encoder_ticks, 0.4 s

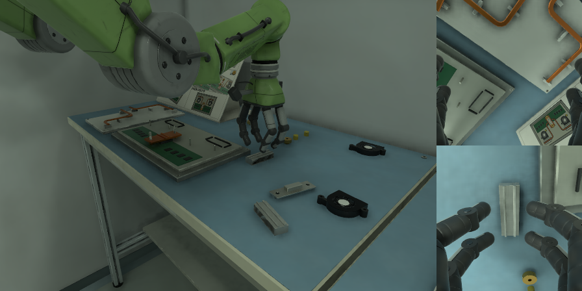R joints -13 -1 38 67 133 130 61, 503 -99 38, 0 0 -100, 9 100 0, 35, tips 18 -26 147, 18 25 147, -18 25 147, -18 -25 147. L joints 26 -15 63 67 115 153 -54, 439 372 131, 0 0 -100, 80 60 0, 126, tips 18 74 147, 18 -74 147, -18 -74 147, -18 74 147. Torso joints 820. Base. Camera 36 -497 283, 59 70 -39, 76 -65 -1
1897,2039,2475,2808,3558,3529,2743,35,18,-26,147,18,25,147,-18,25,147,-18,-25,147,2343,1876,2762,2815,3361,3793,1435,126,18,74,147,18,-74,147,-18,-74,147,-18,74,147,820,0,0,2048

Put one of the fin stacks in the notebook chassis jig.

1899,2058,2421,2800,3607,3457,2788,35,18,-26,147,18,25,147,-18,26,147,-18,-26,147,2343,1876,2762,2815,3361,3793,1435,126,18,74,147,18,-74,147,-18,-74,147,-18,74,147,820,0,0,2048
